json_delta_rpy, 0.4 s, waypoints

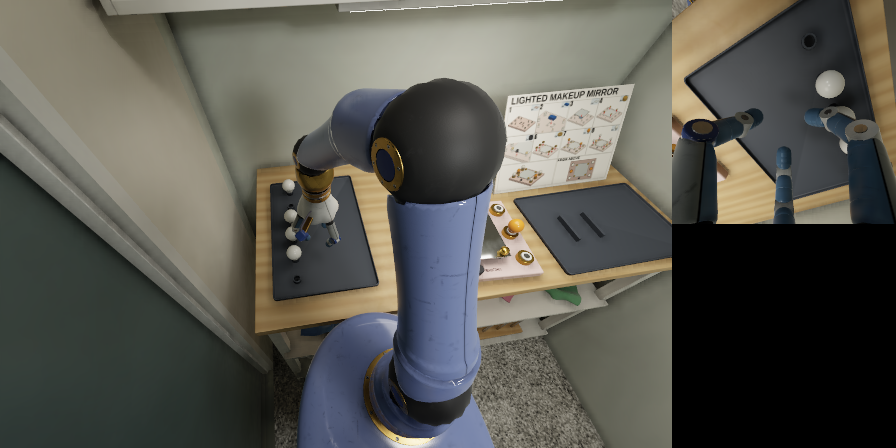R 424 120 117, 0 -1 -100, 84 54 -1, 51, tips 0 -34 146, 29 17 147, -28 16 147. Base. Camera 13 140 706, 59 -9 -80, -15 -99 0

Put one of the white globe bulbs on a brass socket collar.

{"arm": {"position": {"x": 1.2, "y": 72.7, "z": -18.0}, "rotation": {"roll": 0.4, "pitch": -0.2, "yaw": 0.0}, "grip": 0.35, "thumb": {"thumb_x": 0.0, "thumb_y": -0.1, "thumb_z": 0.0}, "index": {"index_x": 0.0, "index_y": 0.2, "index_z": -0.7}, "middle": {"middle_x": 0.0, "middle_y": -0.1, "middle_z": -0.1}}, "base": {"forward": 0.0, "left": 0.5, "turn_left": 0.0}}
